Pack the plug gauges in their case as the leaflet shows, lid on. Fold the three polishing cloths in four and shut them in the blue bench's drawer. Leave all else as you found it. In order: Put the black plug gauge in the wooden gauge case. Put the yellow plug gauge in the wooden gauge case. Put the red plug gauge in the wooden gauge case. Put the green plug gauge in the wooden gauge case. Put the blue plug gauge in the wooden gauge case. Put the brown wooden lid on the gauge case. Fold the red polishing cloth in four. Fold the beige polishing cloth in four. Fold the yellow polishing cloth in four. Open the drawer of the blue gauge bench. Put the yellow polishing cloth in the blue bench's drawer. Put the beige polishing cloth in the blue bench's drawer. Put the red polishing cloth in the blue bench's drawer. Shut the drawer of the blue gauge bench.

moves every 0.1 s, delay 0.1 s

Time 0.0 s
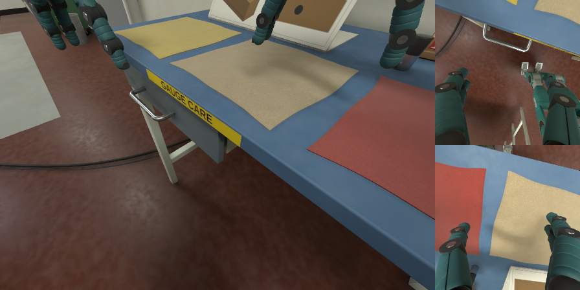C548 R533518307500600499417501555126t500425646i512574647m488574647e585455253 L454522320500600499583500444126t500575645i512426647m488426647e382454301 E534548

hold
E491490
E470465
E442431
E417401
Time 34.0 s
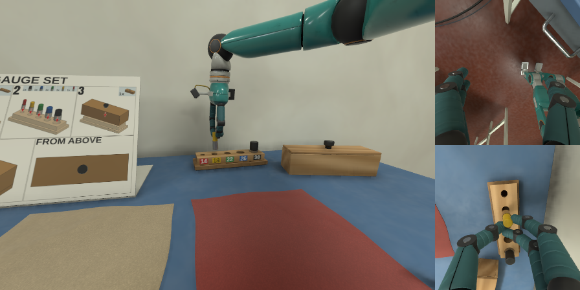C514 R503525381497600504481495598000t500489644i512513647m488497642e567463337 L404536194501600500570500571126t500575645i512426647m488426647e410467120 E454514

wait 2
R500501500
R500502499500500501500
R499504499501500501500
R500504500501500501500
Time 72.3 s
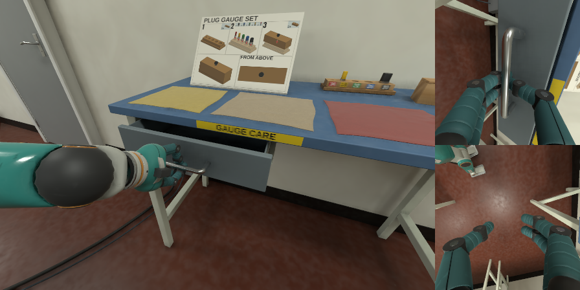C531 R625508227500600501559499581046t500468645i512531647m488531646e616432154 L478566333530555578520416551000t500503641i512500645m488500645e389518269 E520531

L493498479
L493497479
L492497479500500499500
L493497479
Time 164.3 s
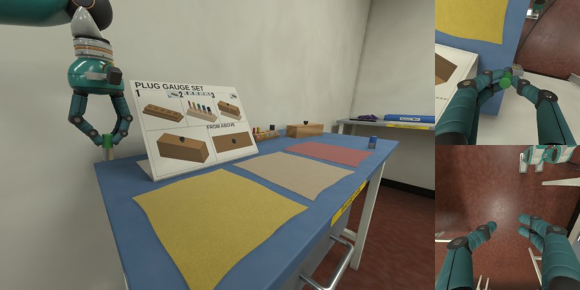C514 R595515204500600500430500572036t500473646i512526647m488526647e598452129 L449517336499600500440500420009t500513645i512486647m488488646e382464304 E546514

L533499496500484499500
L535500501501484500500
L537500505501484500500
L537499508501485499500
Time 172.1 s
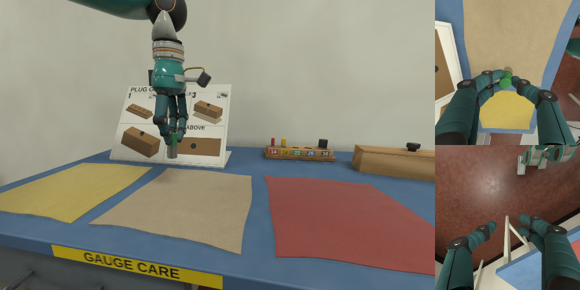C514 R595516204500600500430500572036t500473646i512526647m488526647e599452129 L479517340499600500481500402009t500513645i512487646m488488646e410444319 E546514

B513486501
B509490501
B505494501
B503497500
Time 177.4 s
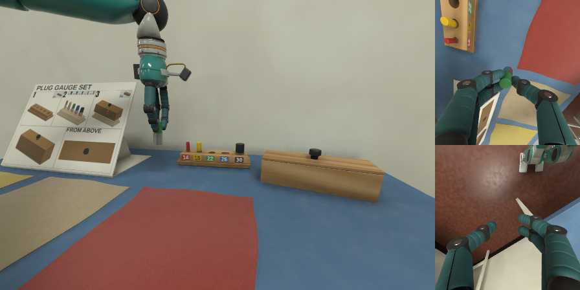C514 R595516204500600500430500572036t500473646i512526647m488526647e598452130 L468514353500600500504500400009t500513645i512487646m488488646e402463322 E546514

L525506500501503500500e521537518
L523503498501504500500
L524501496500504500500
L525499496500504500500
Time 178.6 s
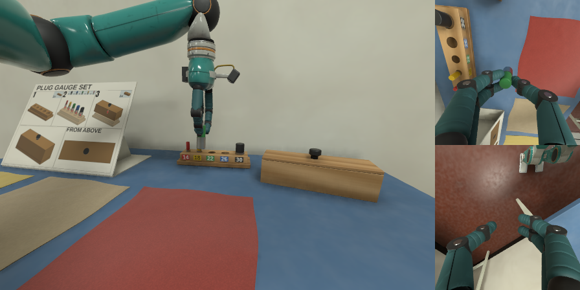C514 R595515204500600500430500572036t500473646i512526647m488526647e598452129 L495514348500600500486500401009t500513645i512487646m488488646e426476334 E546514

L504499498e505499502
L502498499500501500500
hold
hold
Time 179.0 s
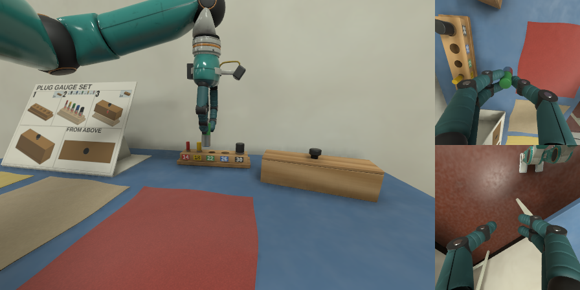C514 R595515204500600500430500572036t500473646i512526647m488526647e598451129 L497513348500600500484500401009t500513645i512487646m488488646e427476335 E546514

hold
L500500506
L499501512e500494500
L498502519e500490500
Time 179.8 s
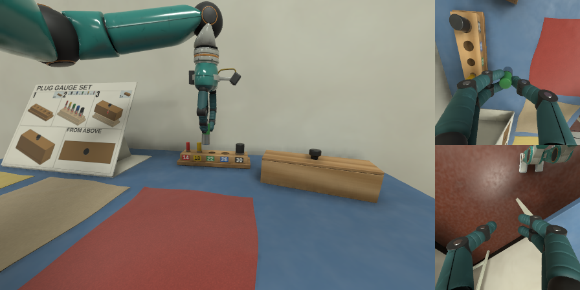C514 R595516204500600500430500572036t500473646i512526647m488526647e598452129 L496515363500600500484500401009t500513645i512487646m488488646e429472335 E546514

L501509530
L501510530
L501510529
L502511526
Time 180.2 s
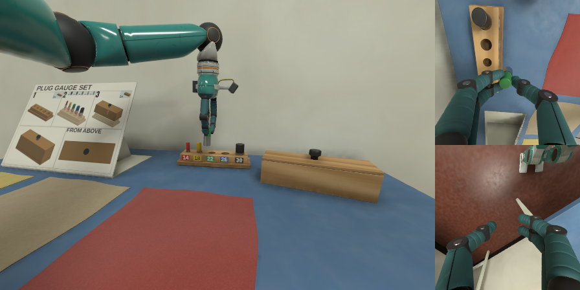C514 R595516204500600500430500572036t500473646i512526647m488526647e598452129 L497520376500600500484500401009t500513645i512487646m488488646e435475337 E546514

L503511523
L503510517
L503507512
L501503506
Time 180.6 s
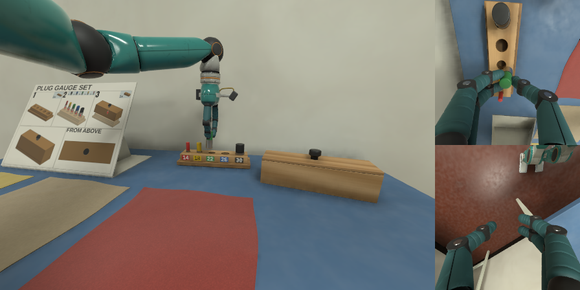C514 R595516204500600500430500572036t500473646i512526647m488526647e598452129 L498524384500600500484500401009t500513645i512487646m488488646e440477337 E546514

hold
L500500500
hold
hold
hold
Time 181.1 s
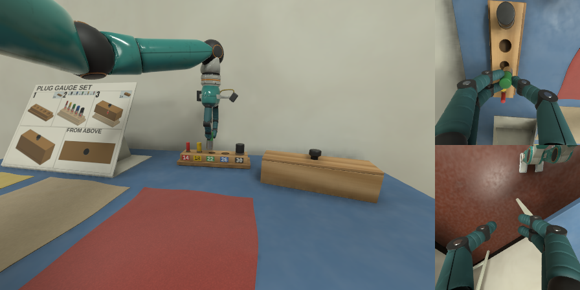C514 R595516204500600500430500572036t500473646i512526647m488526647e598452129 L498525385500600500484500401009t500513645i512487646m488488646e441478337 E546514

L501501500501500500500
L503503501502500500500
L503505502502500500500
L503505502502500499500
L503505502502500499500
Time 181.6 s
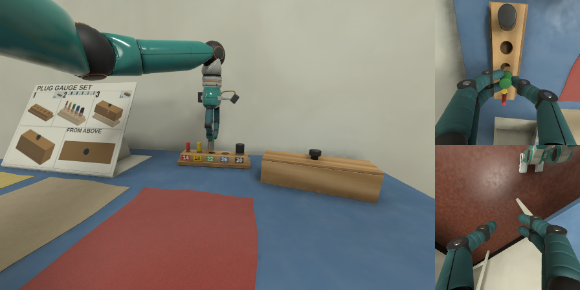C514 R595516204500600500430500572036t500473646i512526647m488526647e598452129 L499526385500600503485503401009t500513645i512487646m488488646e441479337 E546514

L502503501502500499500
L501502500
L500500501501500500500
hold
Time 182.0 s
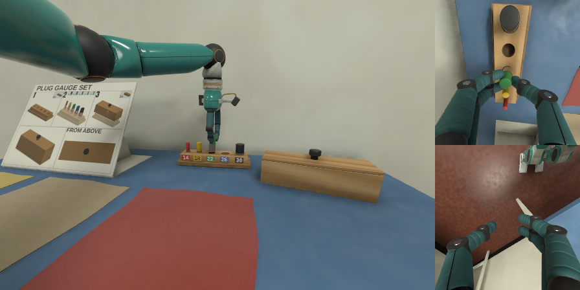C514 R595516204500600500430500572036t500473646i512526647m488526647e598452129 L500528386502600505485505401009t500513645i512487646m488488646e440479337 E546514

hold
hold
L500500500t500484493i500514495
L500501500
L499502500
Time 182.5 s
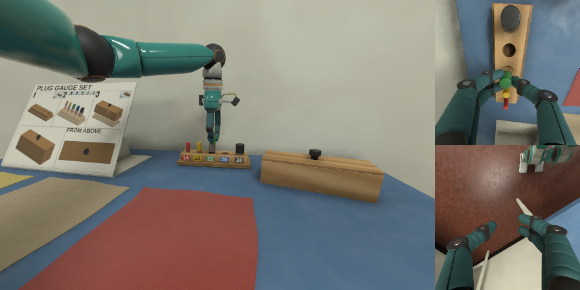C514 R595516204500600500430500572036t500473646i512526647m488526647e598452129 L500528386501600505485505401009t500513645i512486647m488488646e440479337 E546514

L499503500
L500503500
L500503500
L500504500
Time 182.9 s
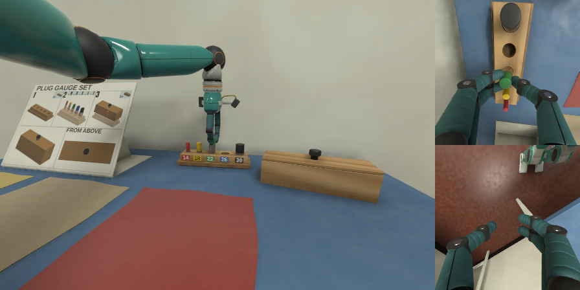C514 R595516204500600500430500572036t500473646i512526647m488526647e598452129 L500529386501600505485505401009t500513645i512486647m488488646e440480337 E546514

L500504500
L500504500
L500504500
L500504500
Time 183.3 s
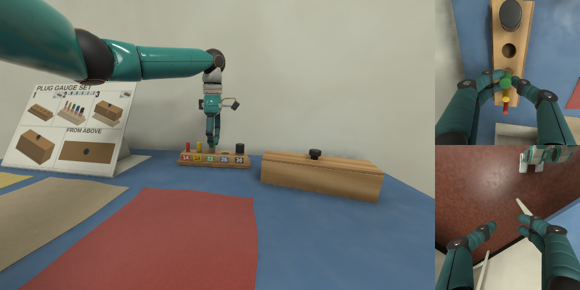C514 R595516204500600500430500572036t500473646i512526647m488526647e598452129 L500531386501600505485505401009t500513645i512486647m488488646e440481337 E546514

L500504500
L500504500
L500504500
L500504500
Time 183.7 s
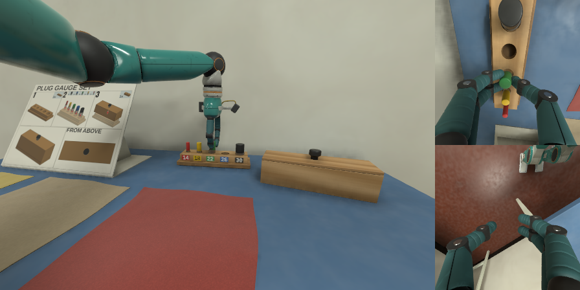C514 R595516204500600500430500572036t500473646i512526647m488526647e598452129 L500533386501600505485505401009t500513645i512486647m488488646e440481337 E546514

L500505499
L500504499
L500500500
hold
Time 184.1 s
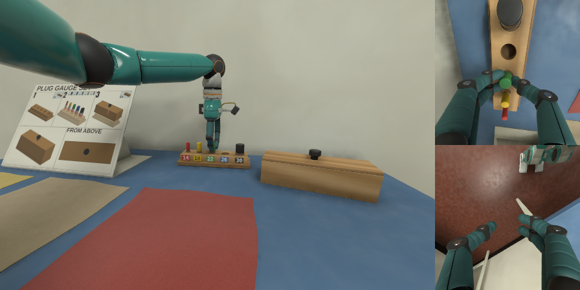C514 R595516204500600500430500572036t500473646i512526647m488526647e598452129 L500534386501600506485506401009t500513645i512486647m488488646e440482337 E546514

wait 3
L500500500
Lt500486494i500513495m500509497
Lt500494498i500506498m500504499
Lt500501500i500499500m500499500
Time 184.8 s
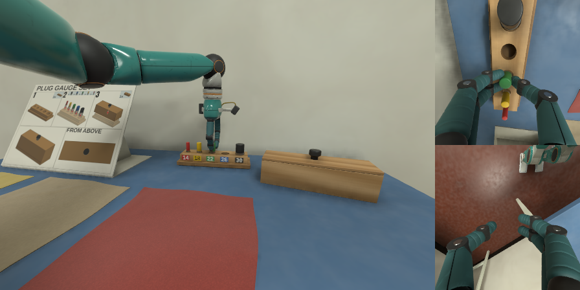C514 R595516204500600500430500572036t500473646i512526647m488526647e598452129 L500534386501600505485505401009t500513645i512486647m488488646e440482337 E546514

Lt500502500i500498500m500498500
Lt500503500i500497500m500497500
Lt500503500i500496500m500496500
Lt500510500i500491500m500490500
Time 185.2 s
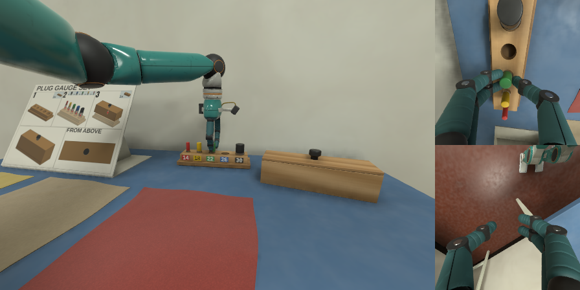C514 R595516204500600500430500572036t500473646i512526647m488526647e598452129 L500534386501600505485505401015t500516646i512484647m488485646e440482337 E546514

Lt500515500i500486500m500484500
Lm500487500
hold
hold
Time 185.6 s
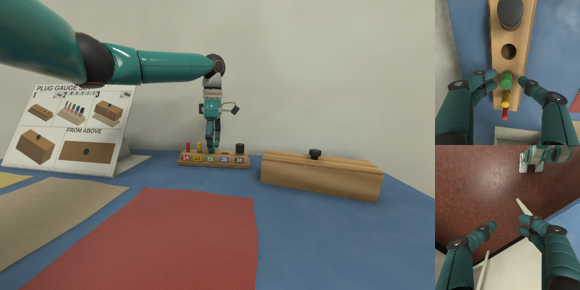C514 R595516204500600500430500572036t500473646i512526647m488526647e598452129 L500534386501600505485505401042t500530646i512471647m488471646e440482337 E546514

hold
hold
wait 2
L500494500
L500486500
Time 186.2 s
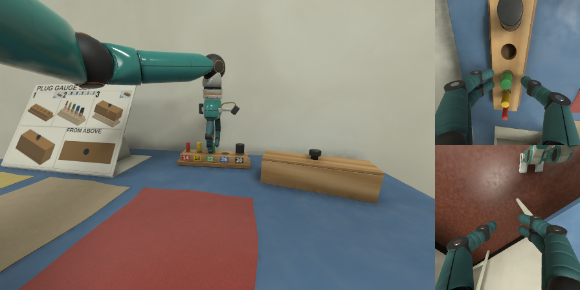C514 R595516204500600500430500572036t500473646i512526647m488526647e598452129 L500533386501600505485505401045t500532646i512469647m488470646e440482337 E546514

L500480500
L500480500
L500486500
hold
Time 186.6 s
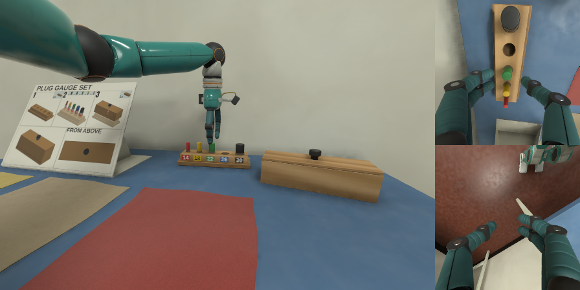C514 R595516204500600500430500572036t500473646i512526647m488526647e598452129 L500526386502600505485506401045t500532646i512469647m488470646e440478337 E546514

L500499500
hold
hold
L500498495
L500496488499500500500
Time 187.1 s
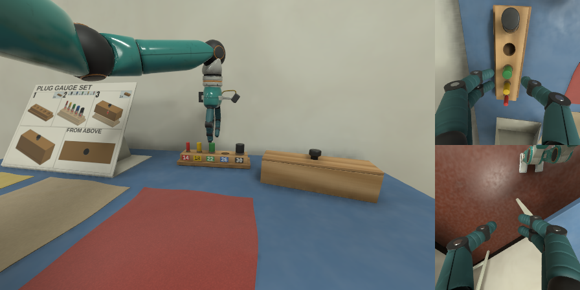C514 R595516204500600500430500572036t500473646i512526647m488526647e598452129 L500525385501600505485505401045t500532646i512469647m488470646e440478337 E546514

L499493478498500500500
L500491470497500501500
L501492464497500501500
L504496460497500500500
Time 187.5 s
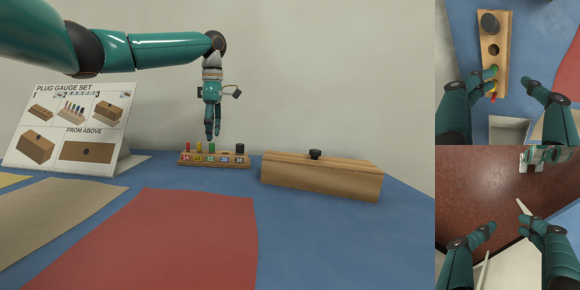C514 R595516204500600500430500572036t500473646i512526647m488526647e598452129 L500521373501600502484502401045t500532646i512469647m488469646e435477337 E546514

L506499457
L508500457
L510500457
L513500457e503500501
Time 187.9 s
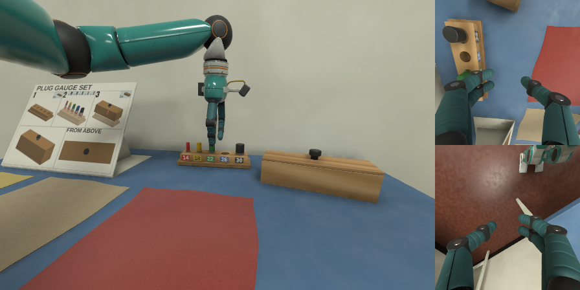C514 R595516204500600500430500572036t500473646i512526647m488526647e598452129 L503521354500600501484501401045t500532646i512469647m488469646e432478336 E546514

L514501456
L515501457e510497502
L516500457e514495502
L517500457500500499500e518500503
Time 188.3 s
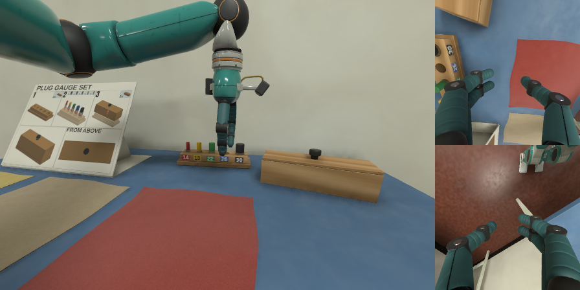C514 R595516204500600500430500572036t500473646i512526647m488526647e598452129 L510521335500600500484500401045t500532646i512469647m488469646e436477337 E546514

L517502457e522503503
L518502457e525498503
L518499458e528497502
L517501458500500500500e532503500
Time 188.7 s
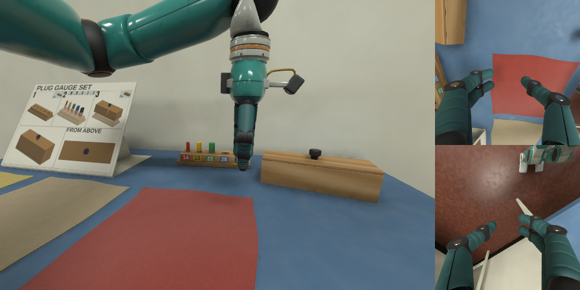C514 R595515204500600500430500572036t500473646i512526647m488526647e598452129 L517522316500600500484500401045t500532646i512469647m488469646e447477338 E546514

L517502458e533498499
L517501458500500499500e534494498
L515502458e536499497
L514502459e537504494
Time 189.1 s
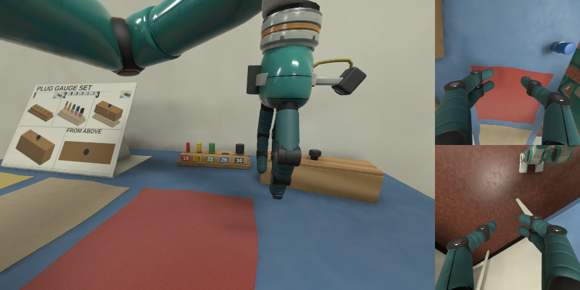C514 R595516204500600500430500572036t500473646i512526647m488526647e598452130 L524522297500600500484500401045t500532646i512469647m488469646e462476337 E546514

L513502459e537501492
L512503459e536492490
L510509462e533496490
L508512466500500499500
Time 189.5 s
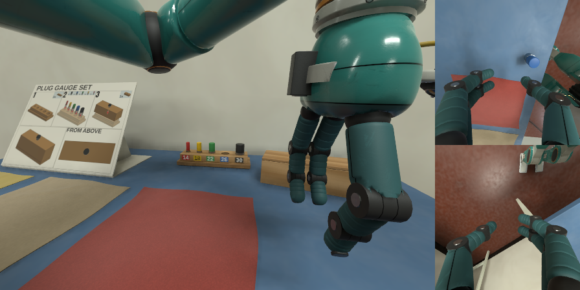C514 R595516204500600500430500572036t500473646i512526647m488526647e598452129 L529524279500600500485500401045t500532646i512469647m488469646e478475333 E546514

L506514473
L504511480
L502507488
hold
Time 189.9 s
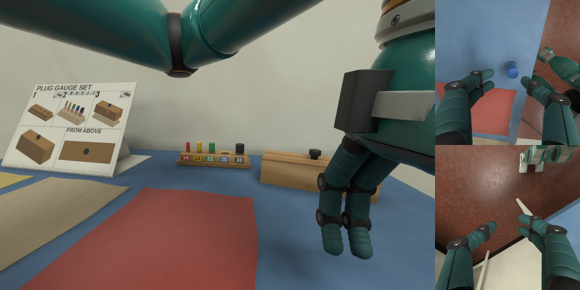C514 R595516204500600500430500572036t500473646i512526647m488526647e598452129 L531529270500600500485500401045t500532646i512469647m488469646e486478329 E546514

hold
hold
hold
L500502499
L500504497
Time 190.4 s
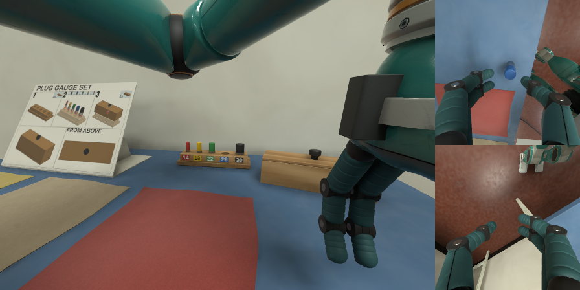C514 R595516204500600500430500572036t500473646i512526647m488526647e598452129 L531529270500600500485500401045t500532646i512469647m488469646e486479329 E546514

L500506496
L500508496
L500510497
L500512498
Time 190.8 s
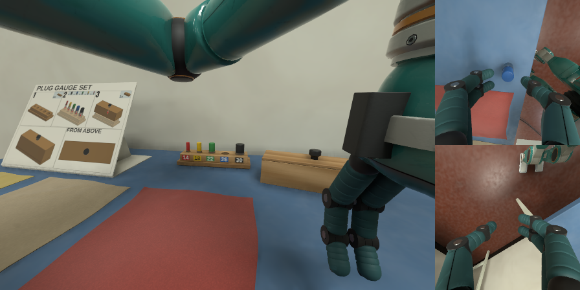C514 R595516204500600500430500572036t500473646i512526647m488526647e598452129 L531532268500600500485500401045t500532646i512469647m488469646e488481329 E546514

L500511499
L500510500
L500508501
L500506500
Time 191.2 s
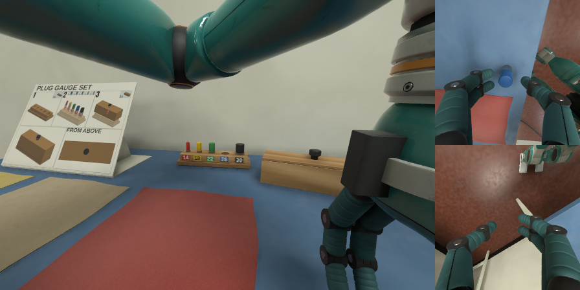C514 R595516204500600500430500572036t500473646i512526647m488526647e598452129 L531537268500600500485500401045t500532646i512469647m488469646e487484328 E546514

L500503500
hold
hold
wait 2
Lt500494499i500506499m500505500
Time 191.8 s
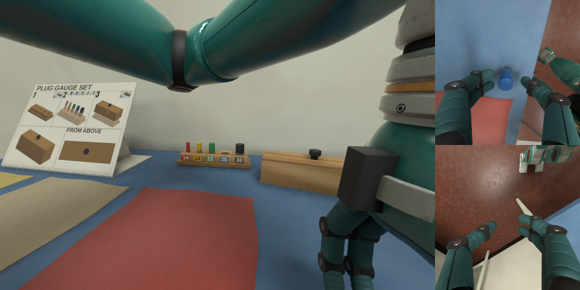C514 R595516204500600500430500572036t500473646i512526647m488526647e598452129 L531538268500600500485500401045t500532646i512469647m488469646e487484328 E546514

hold
Lt500494500i500505500
Lt500495500i500504500m500505500
Lt500496500i500504500m500504500
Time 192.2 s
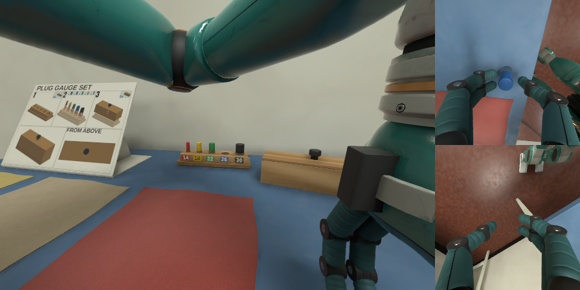C514 R595516204500600500430500572036t500473646i512526647m488526647e598452129 L531538268500600500485500401033t500525645i512475646m488475646e487484328 E546514

Lt500495500i500505500m500504500
Lt500495500i500504500m500504500
Lt500495500i500504500m500504500
Lt500495500i500504500m500504500
